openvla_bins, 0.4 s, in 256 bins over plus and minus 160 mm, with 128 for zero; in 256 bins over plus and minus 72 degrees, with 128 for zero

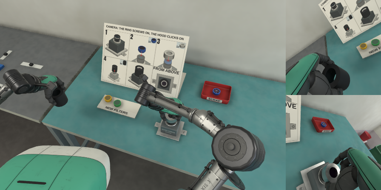R 117 87 882, 6 64 77, 97 -23 11, 27, tips 13 17 124, 16 74 125, 7 45 63, -10 43 56, -22 42 51. L -350 5 892, 6 64 76, -18 76 -62, 49, tips 15 -13 124, 24 -78 125, 6 -76 125, -10 -43 56, -22 -42 51. Camera 1636, -6 -64 -77

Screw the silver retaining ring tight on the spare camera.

128 128 128 128 132 132 31 129 130 126 128 126 127 128 128 128 128 128 128 128 128 128 128 128 128 128 128 128 91 128 128 128 128 128 128 128 128 128 128 128 128 128 128 128
